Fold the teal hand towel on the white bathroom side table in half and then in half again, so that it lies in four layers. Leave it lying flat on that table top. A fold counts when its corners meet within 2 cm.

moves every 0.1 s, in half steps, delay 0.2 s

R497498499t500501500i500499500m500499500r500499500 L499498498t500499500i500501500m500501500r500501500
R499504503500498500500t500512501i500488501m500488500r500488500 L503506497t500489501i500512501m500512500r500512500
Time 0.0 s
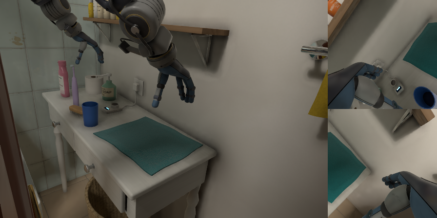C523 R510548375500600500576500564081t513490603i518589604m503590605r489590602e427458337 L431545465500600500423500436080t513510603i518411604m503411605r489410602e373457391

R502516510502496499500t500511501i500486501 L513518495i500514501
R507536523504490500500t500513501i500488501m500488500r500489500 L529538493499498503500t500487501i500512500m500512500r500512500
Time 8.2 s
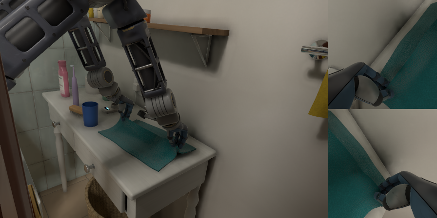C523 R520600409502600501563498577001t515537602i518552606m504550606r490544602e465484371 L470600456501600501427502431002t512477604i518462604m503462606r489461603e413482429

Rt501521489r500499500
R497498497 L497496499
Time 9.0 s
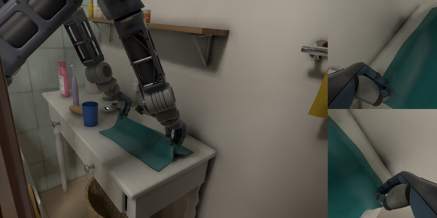C523 R516595402497600499564503577001t513537602i514552606m503549606r490543602e463479364 L467595450498600494424495436002t512477604i518462604m503462605r489461603e409477424

R461462425494500511500 L469462437484510508500
R457464422495500510500r500499500 L465462432486508508500
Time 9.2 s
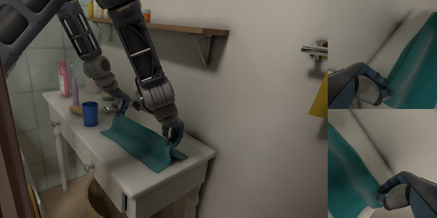C523 R512591395493600496564507577001t514537602i514551606m504549606r490543602e461474355 L465591444494599489422488439002t512477604i518462604m503462605r489461603e407472418

R454464419495500508500 L464464428488506509500
R453466417495500508500 L464464424490506508500
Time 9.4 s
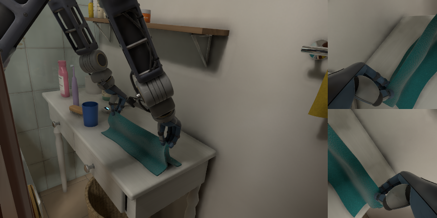C523 R507587387489599494563511577001t514537602i514551606m504549606r490543602e457470350 L461587437491598484420483442002t512477604i518462604m503462605r489461603e404469412

R455466417495500508500 L463466426490506506500
R459470421495500508500 L467468431490506506500
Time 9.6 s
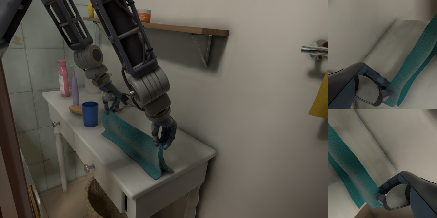C523 R502583378486599493563514576001t514537602i514551606m504549606r490542602e451466346 L458583429487597480420478445002t512477604i518462604m503462605r489461603e401465404

R474482444496500506500 L481482450492506507500
R495496470497502503500i503480492 L499498475496504506500
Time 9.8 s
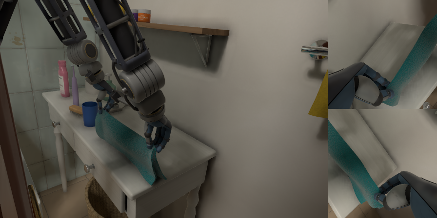C523 R498580369484598491563517576001t514536602i514551606m504549606r490542602e446464343 L454580422485596477419475447002t512477604i518462604m503462605r489461603e398462398

R518516502 L519516505497502503500
R536530527498500501500 L538530526
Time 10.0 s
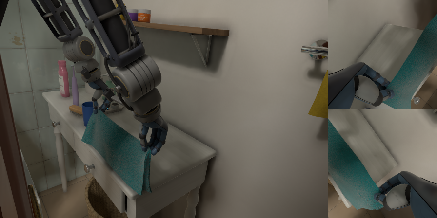C523 R497579366482598490563519576001t514536602i514551606m504548606r490542602e444463342 L453579418483595476419472449002t512477604i518462604m503462605r489461603e397462396

R547538540496502501500t502523488 L547538538501498502500
R549542543494502502500 L550540541503498501500
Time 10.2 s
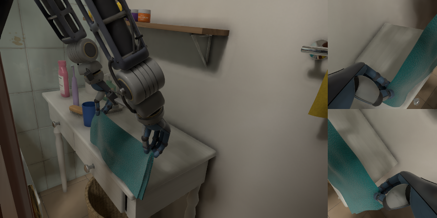C523 R500582367482598490563520575001t515536602i516551606m504549606r490542602e447464343 L456582420482595475419471450002t512477604i518462604m503462605r489461603e400463397

R549542543494504500500 L551542543504498500500
R549542543494504500500 L549544543505498502500
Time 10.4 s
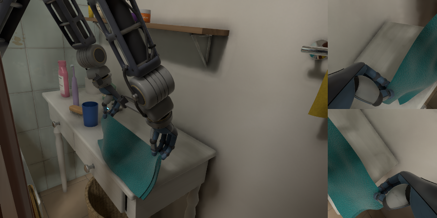C523 R506587373481597488563522574001t515536602i516551606m504549606r490542602e456469348 L463587425481595476419471449002t512477604i518462604m503462605r489461603e410468402

R548542542494504500500 L547544540505498502500
R545544539494504500500 L544542537505498502500
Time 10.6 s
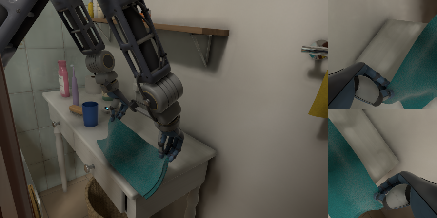C523 R512592377480597486564524573001t515537602i516551606m504549606r490542602e461474353 L468592430480595477420471448002t512477604i518462604m503462605r489461603e416473405

R542544537493504498500m500488494 L541542536505498502500
R539542534493504498500 L538542533505498502500
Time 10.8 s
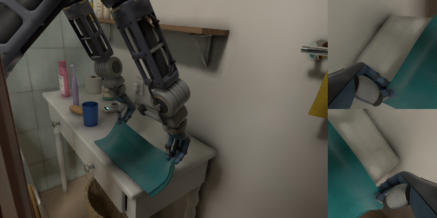C523 R516596381480597484565526571001t515536602i516551606m504549606r490542602e464476356 L472596433480595478420471447002t512477604i518462604m503462605r489461603e420475406

R536540531494504500500 L537542531505498502500
R535536529496504500500 L534538528
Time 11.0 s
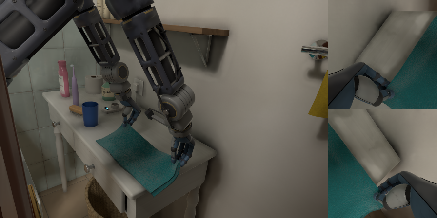C523 R521602385479596481566528569001t515536602i516551606m504549606r490542602e469484364 L478602438478596480421471446002t512477604i518462604m503462605r489461603e428483408

R526528522497504499500 L525528520503498501500
R514518514 L515516516
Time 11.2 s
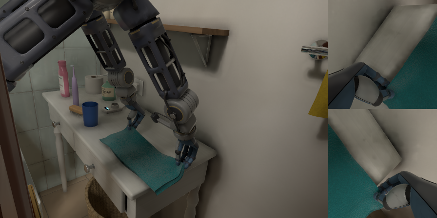C523 R525606388479596480567530568001t515536602i516551606m504549606r490542602e471489369 L482606441478596481422471445002t512477604i518462604m503462605r489461603e433488409

R507506506 L507506506
L501500502502500499500
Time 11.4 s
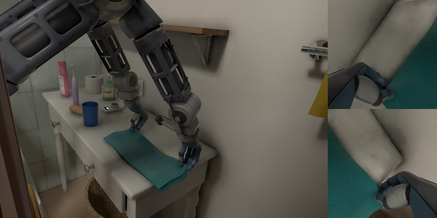C523 R527608390479595479568530567001t515536602i516551606m504549606r490542602e472490370 L483608442477596481422471444002t512477604i518462604m503462605r489461603e434489409

L499498498
R497500499498500501500
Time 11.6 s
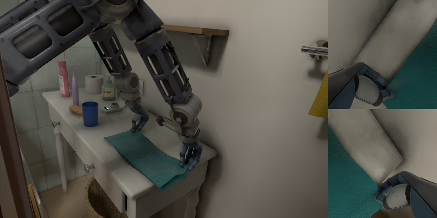C523 R527608390479596479568530567001t515536602i516551606m504549607r490542602e473492371 L484608443477596482422471444002t512477604i518462604m503462605r489461603e435491409

hold
hold
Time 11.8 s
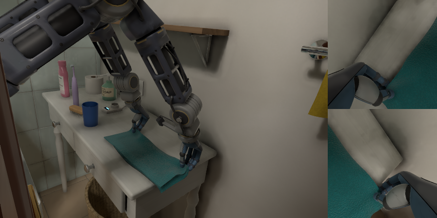C523 R527608390479595479568530567001t515536602i516551606m504549607r490542602e473492371 L484608443477596482422471444002t512477604i518462604m503462605r489461603e435491409

hold
R503498501m500488494 L501498502t504470488
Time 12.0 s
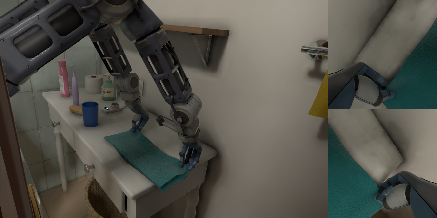C523 R527608391478595479568530567001t515536602i516551606m504549607r490542602e473492372 L484608443477596482422471444002t512477604i518462604m503462605r489461603e435491409

R506498504t500510496i501491497m499498498r499509502 L504498505t502480493i499505497m500498498r499492501
R507500506t498483503i501513501m499518500r499527502 L507498506t501501500i500482503m499478503r498480502
R505500507t498463502i501529500m500529499r499536500 L507498506t500516501i500468502m500471501r498469500
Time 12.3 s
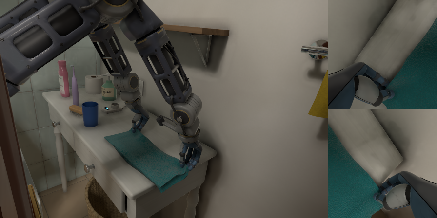C523 R528608391478595479568531567001t515536602i516551606m504549607r489542602e473492372 L484608443477596482422471444002t512477604i518462604m503462605r489461603e435491409

R504498505t498459501i500531499m500527499r501528498 L506498504t500521500m501470499r501477499
R506498504t499473499i500522498m500518498 L504498505i499478498m501483498r502488498
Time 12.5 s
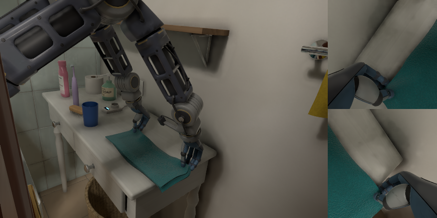C523 R529609392478595479568530567014t514531604i517556607m503558607r488559605e473493373 L485608444478596482422471444010t513475604i518454606m503450607r488449604e436491409

R506502504t500489499i500518497r501507498 L506500504t500508499i500491498m500491498r502492499
R504504505i500515497 L507500506t500502500i500494499m500497500
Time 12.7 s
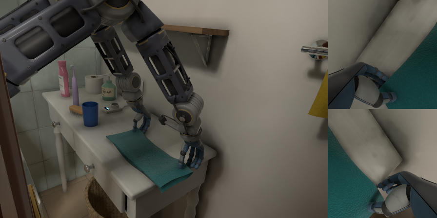C523 R529608392478595479568530567051t513508606i517569607m503574606r488575604e473493373 L486608445477596482422471444039t513487605i518436607m503435606r488434604e436492409

R504504505i500514496 L507498506
R504504505i501513497 L505498507i500496500
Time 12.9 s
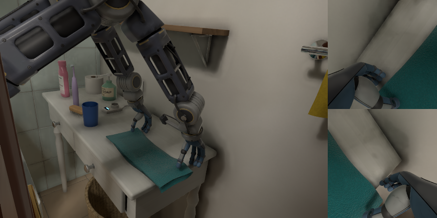C523 R530608393479595479568530567070t512497604i517577606m503581605r489581602e473494374 L486608445478596482422471444054t513495604i518429605m503428605r490429603e437492409

R504496505i501511497 L504492505i500496500
R504488505 L503482503
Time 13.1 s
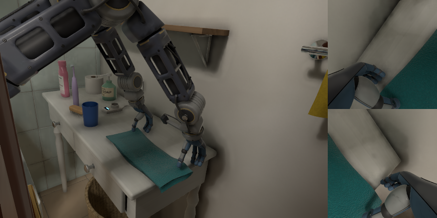C523 R531608393479595479568530567072t513496605i517581605m503582605r489582602e473494374 L487608446478596482422471444055t513495604i518427605m504427605r490427603e437493409

R505476502502496499500i500501500e493492503 L504472505500504500500i499500500
R507468497507492495500i500493502e498482484 L502464510501510497500i500502500
